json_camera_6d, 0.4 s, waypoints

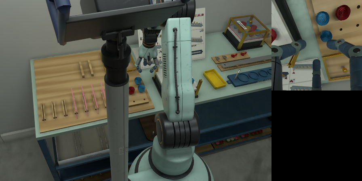R 50 -114 1276, -6 66 75, -89 -38 26, 47, tips 0 -32 146, 27 15 146, -28 16 147. Base. Camera 1030, 7 -65 -75
{"arm": {"position": [0.050, -0.114, 1.276], "rotation": [-0.458, 0.650, -0.607, -0.887, -0.383, 0.258], "gripper": 0.047, "thumb": [0.000, -0.032, 0.146], "index": [0.027, 0.015, 0.146], "middle": [-0.028, 0.016, 0.147]}, "base": [0.000, 0.000, 0.000]}

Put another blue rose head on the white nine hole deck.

{"arm": {"position": [0.017, -0.073, 1.325], "rotation": [-0.457, 0.650, -0.607, -0.886, -0.388, 0.253], "gripper": 0.047, "thumb": [0.000, -0.032, 0.146], "index": [0.027, 0.015, 0.146], "middle": [-0.027, 0.016, 0.147]}, "base": [0.000, 0.000, 0.000]}
